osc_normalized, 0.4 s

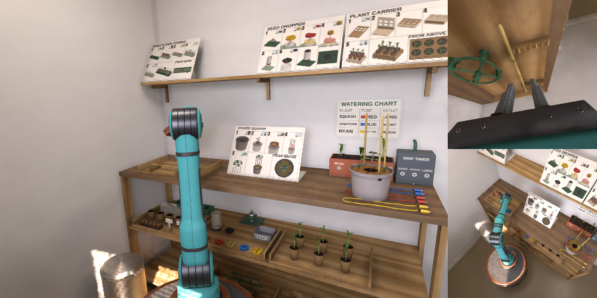R 546 420 112, 0 58 -81, -100 1 1, 32. Base. Camera -769 -604 501, 86 46 -22, 47 -88 -5

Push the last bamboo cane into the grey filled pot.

[0.057, 0.266, -0.160, 0.047, -0.001, -0.008, 0.43, 0.000, 0.000, 0.000]
